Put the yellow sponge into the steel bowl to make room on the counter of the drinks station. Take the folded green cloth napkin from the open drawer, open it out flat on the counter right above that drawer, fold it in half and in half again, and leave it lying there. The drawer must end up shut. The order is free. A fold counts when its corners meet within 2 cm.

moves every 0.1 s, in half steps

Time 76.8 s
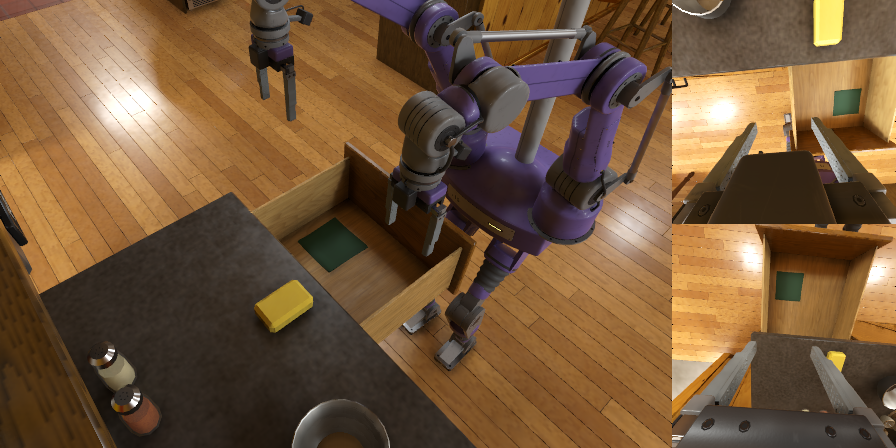C550 R470648454500600500564500423080e549625499 L531665384500600500436500577080e618618437

hold
L485508501497500504500
L461522502493500508500
L437536504487500514500
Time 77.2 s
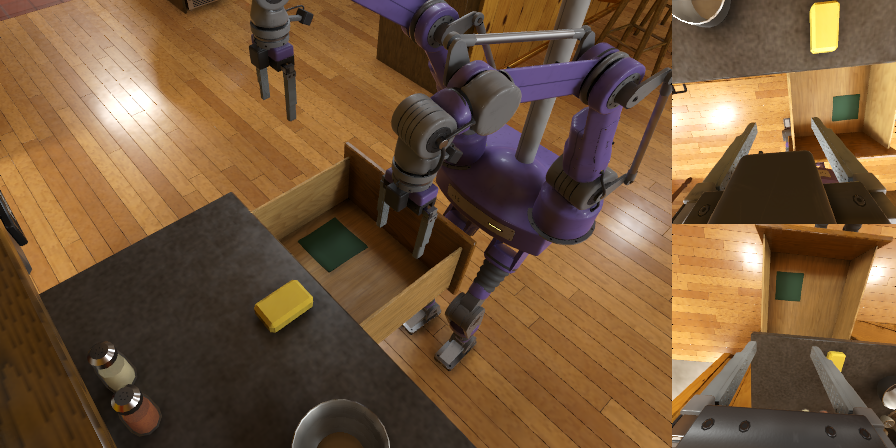C550 R470648454500600500564500423080e549625499 L526668384496600496436500577080e617618438

L417546505483500520500
L406550506482502523500
L403552505482502523500
L403552505482500521500
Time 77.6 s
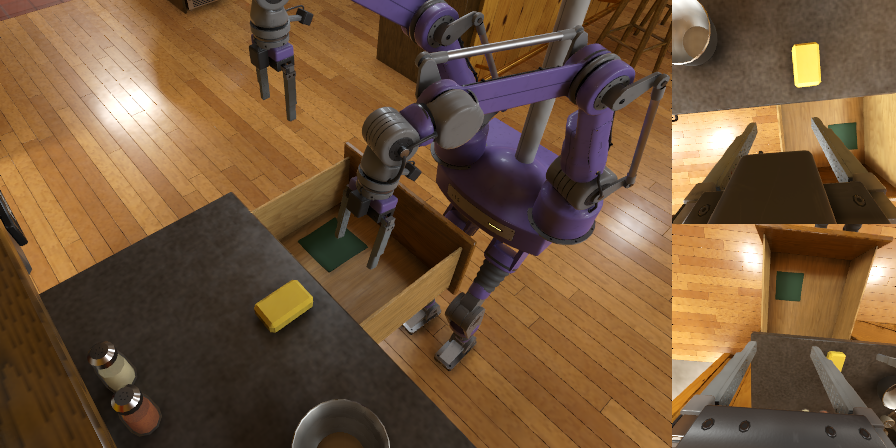C550 R470648454500600500564500423080e549625499 L506679386480597484436500577080e614619438

L403552505482500521500
L403552505482500523500
L408550505482500523500
L421542505485502519500
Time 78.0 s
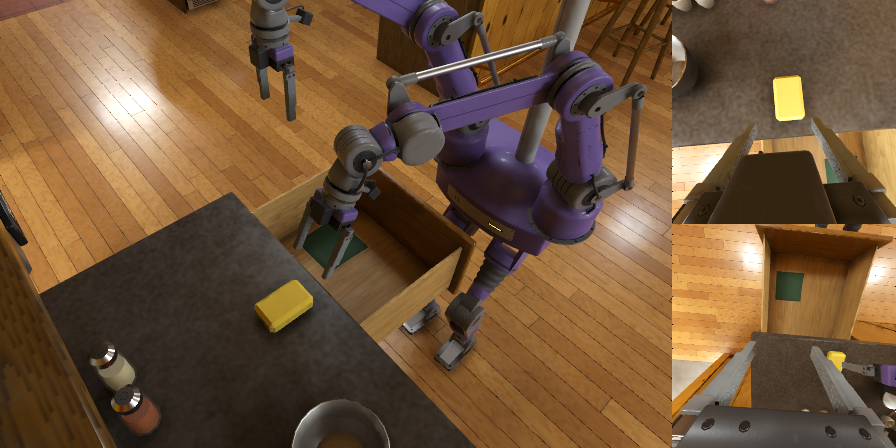C550 R470648454500600500564500423080e549625499 L486690387465589471436500577080e606623438

L439534505488502515500
L462522504491500509500
L485508501
hold
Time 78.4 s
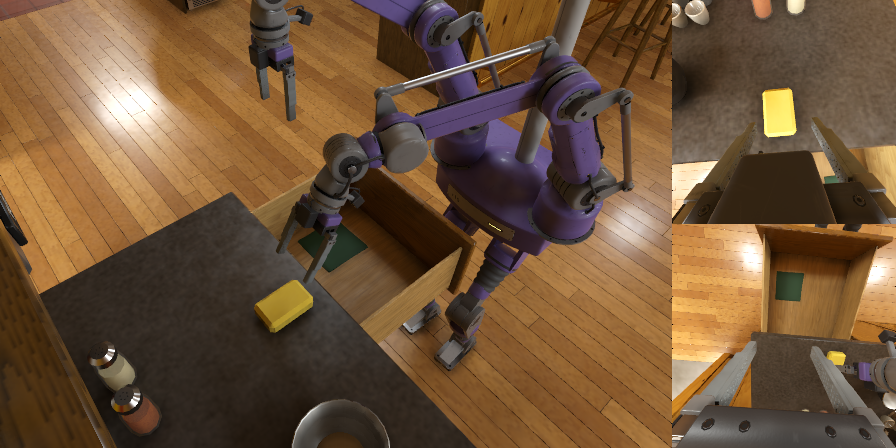C550 R470648454500600500564500423080e549625499 L479694388461586467436501577080e602625438

hold
L501504497
L496522488
L489544479502498499500
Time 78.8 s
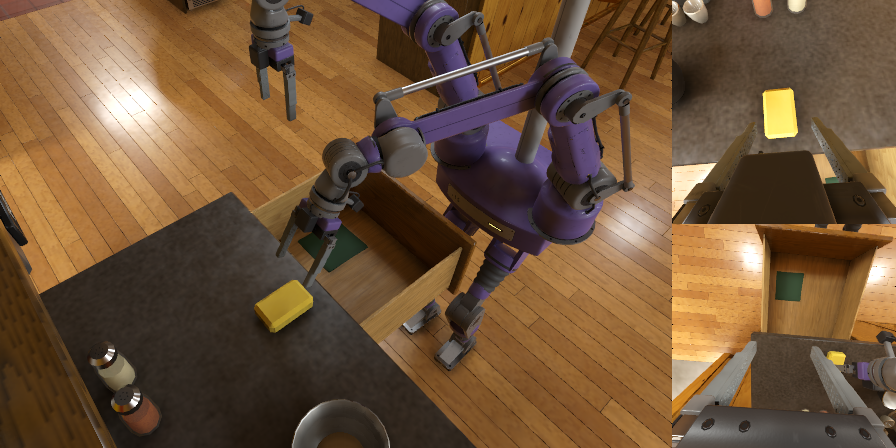C550 R470648454500600500564500423080e549625499 L478697386461586467436500577080e601626438

L485562472504498498500
L483570468
L481564472
L480552479
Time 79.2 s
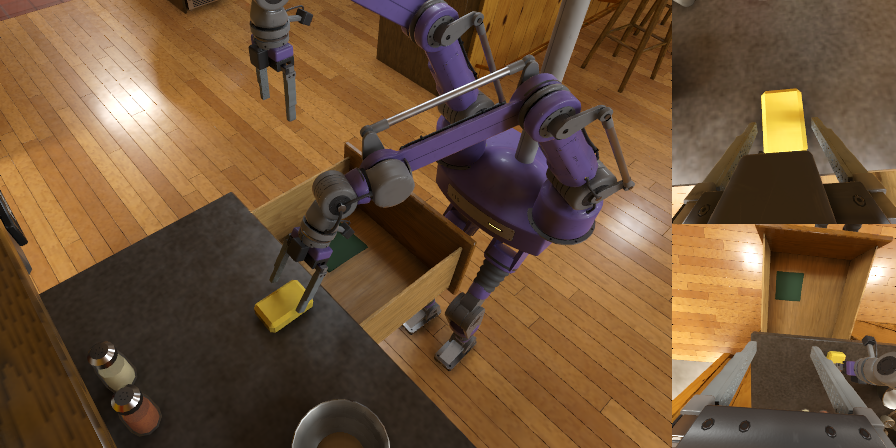C550 R470648454500600500564500423080e549625499 L474711380461587468436500577080e594632434

L482544482
L484538486
L491522491
hold
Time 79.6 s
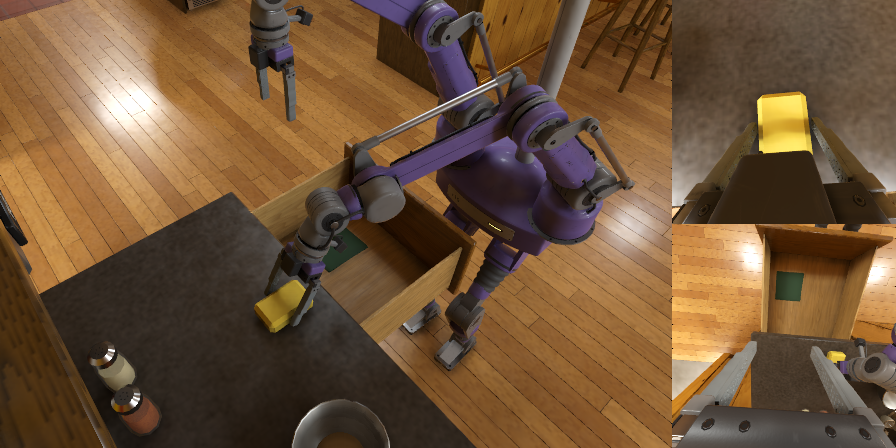C550 R470648454500600500564500423080e549625499 L471717378462587468436500577080e590636432

hold
L501500502500500500474
hold
hold
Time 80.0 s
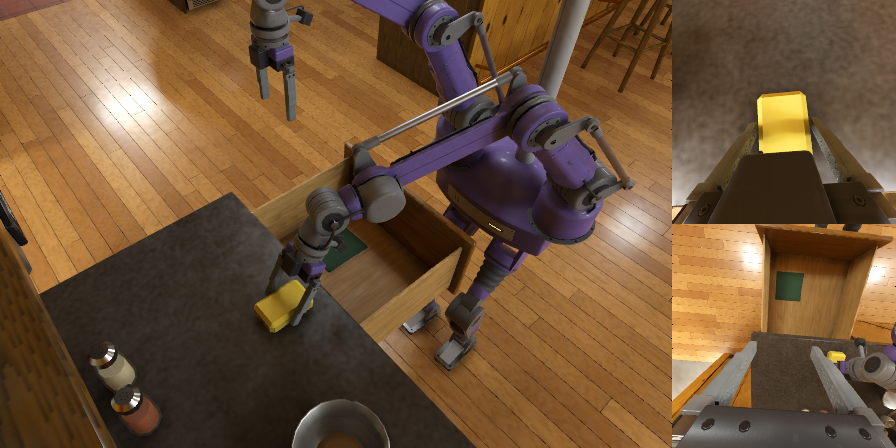C550 R470648454500600500564500423080e549625499 L471717378462587468436500577071e590636432

hold
hold
hold
hold
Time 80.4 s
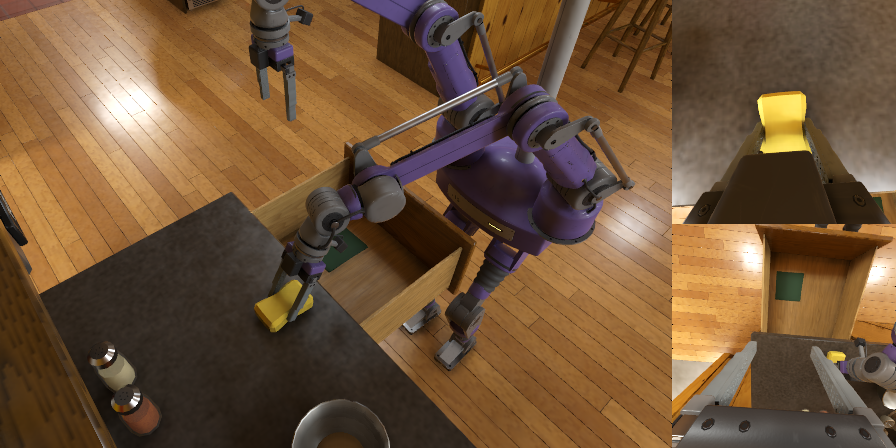C550 R470648454500600500564500423080e549625499 L471717378462587468436500577056e590636432

hold
L502476495
L503450485
L511432469500498500500
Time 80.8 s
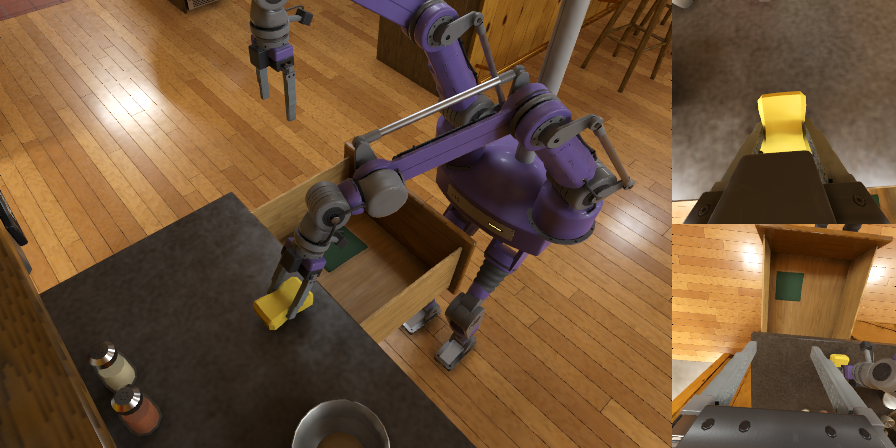C550 R470648454500600500564500423080e549625499 L472710376462587468436500577055e591635432

L520428451
L527442432500496500500
L533460415500492500500
L535470407500492500500
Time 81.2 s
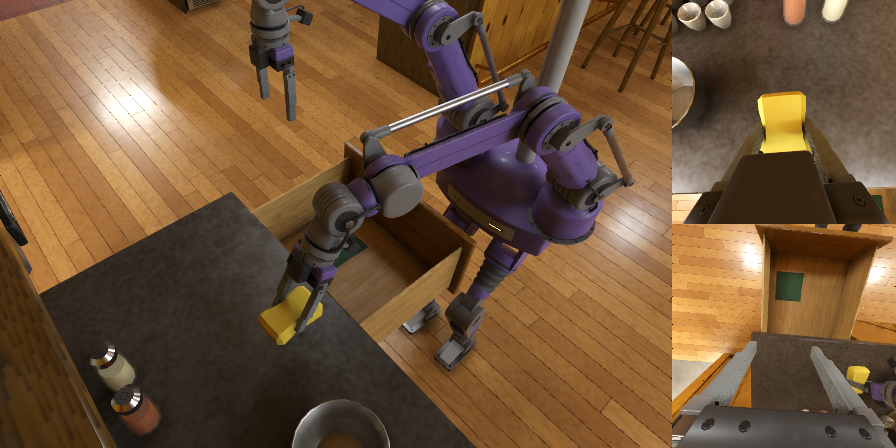C550 R470648454500600500564500423080e549625499 L478699360463587467432500574055e593635428

L537476406500492500500
L538478408500492500500
L539480405498492501500
L539484405498494501500
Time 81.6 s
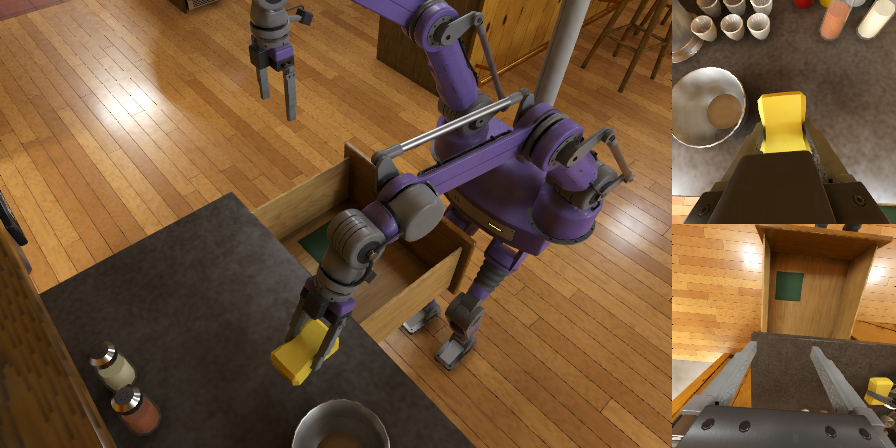C550 R470648454500600500564500423080e549625499 L486694339465587465428500570055e594638421

L537488406
L537494406500498500500
L539498405
L537500406497500504500
